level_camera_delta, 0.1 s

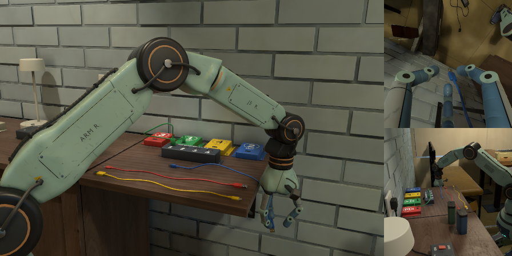R 223 454 772, 0 100 -1, -94 0 35, 37, tips 0 -27 147, 23 14 146, -23 13 147. Base. Camera 1159, 0 26 97, 100 -1 0

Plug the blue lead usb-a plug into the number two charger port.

R500500500500500500501t500501500i500500500m500500500
